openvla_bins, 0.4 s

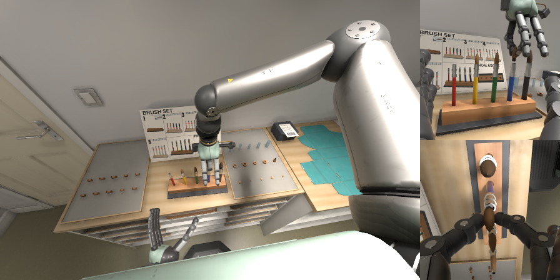R -6 100 582, -1 67 74, 14 73 -67, 9, tips 0 -15 144, 23 86 142, 0 12 146, -23 78 145. L -124 269 483, 19 -90 39, 98 15 -14, 126, tips 0 76 145, 23 -74 147, 0 -74 147, -23 -74 147. Base. Head -8 48. Camera 703, 0 -67 -74

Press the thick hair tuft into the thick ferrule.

128 130 129 125 126 130 0 128 128 128 128 128 128 128 128 128 128 128 128 128 128 128 128 128 128 255 128 128 128 128 128 128 128 128 128 128 128 128 128 128 128 128 128
